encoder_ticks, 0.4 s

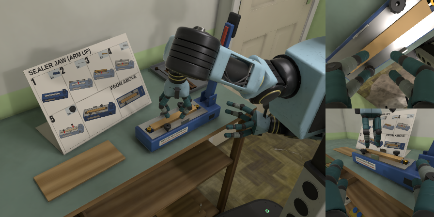R joints -28 11 -66 118 -66 -9 135, 205 196 93, 56 83 -1, 83 -56 1, 112, tips 19 -66 131, 19 66 131, -19 66 131, -19 -66 131. L joints 23 124 -37 140 -75 60 -86, 287 370 113, 0 0 -100, -41 -91 0, 32, tips 19 24 131, 19 -24 131, -19 -24 131, -19 24 131. Torso joints 650. Base. Camera -430 750 757, 71 -33 -62, -39 -92 4
1732,2178,1292,3392,1291,1940,3583,112,19,-66,131,19,66,131,-19,66,131,-19,-66,131,2305,3464,1630,3638,1194,2733,1066,32,19,24,131,19,-24,131,-19,-24,131,-19,24,131,650,0,0,2048

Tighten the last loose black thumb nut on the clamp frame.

1732,2178,1292,3392,1292,1939,3582,112,19,-66,131,19,66,131,-19,66,131,-19,-66,131,2325,3540,1574,3662,1226,2680,1327,32,19,24,131,19,-24,131,-19,-24,131,-19,24,131,650,0,0,2048
